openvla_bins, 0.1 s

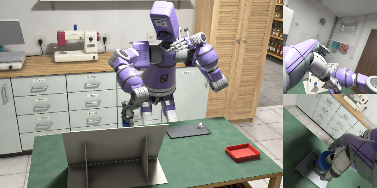R -70 149 1545, -2 93 38, -43 -35 83, 75, tips 15 2 124, 23 91 125, 6 91 125, -10 40 66. L 153 -236 1528, -88 47 -11, -9 6 99, 96, tips 15 12 123, 21 -106 124, 4 -106 125, -13 -107 122. Base. Camera 1650, 2 -92 -38

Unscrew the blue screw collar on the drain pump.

128 128 128 127 164 143 197 128 128 128 128 128 128 128 128 128 128 128 128 128 128 128 128 128 128 255 128 128 128 128 128 128 128 128 128 128 128 128 128 128 128
